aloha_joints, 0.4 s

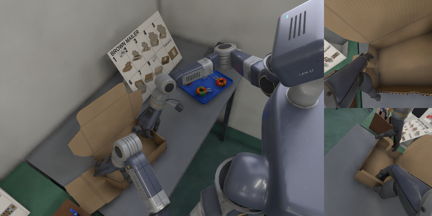R joints 34 71 -90 90 81 -57 -19, 475 -24 51, -2 -5 -100, 31 95 -5, 3, tips 15 41 122, 23 59 124, 6 60 123, -10 43 55, -22 41 50. L joints 34 37 -51 101 15 -102 31, 491 193 56, -21 2 -98, -97 -16 20, 96, tips -8 -1 121, 22 -130 106, 4 -130 108, -12 -130 104, -31 -125 84. Torso joints 559. Base. Camera 105 477 922, 35 -56 -75, -88 -47 -6
[0.598, 0.642, -0.896, 1.771, 0.264, -1.786, 0.545, 1.00, -0.008, -0.001, 0.121, 0.022, -0.130, 0.106, 0.004, -0.130, 0.108, -0.012, -0.130, 0.104, -0.031, -0.125, 0.084, 0.592, 1.232, -1.575, 1.566, 1.417, -1.000, -0.330, 0.03, 0.015, 0.041, 0.122, 0.023, 0.059, 0.124, 0.006, 0.060, 0.123, -0.010, 0.043, 0.055, -0.022, 0.041, 0.050, 0.559, 0.000, 0.000, 0.000]

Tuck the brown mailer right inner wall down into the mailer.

[0.595, 0.644, -0.893, 1.762, 0.262, -1.782, 0.550, 1.00, -0.006, -0.008, 0.124, 0.016, -0.131, 0.105, 0.007, -0.125, 0.111, -0.012, -0.130, 0.105, -0.031, -0.125, 0.084, 0.584, 1.207, -1.591, 1.541, 1.401, -0.984, -0.344, 0.00, 0.019, 0.063, 0.113, 0.021, 0.048, 0.120, 0.006, 0.049, 0.119, -0.011, 0.043, 0.056, -0.021, 0.041, 0.051, 0.558, 0.000, 0.000, 0.000]
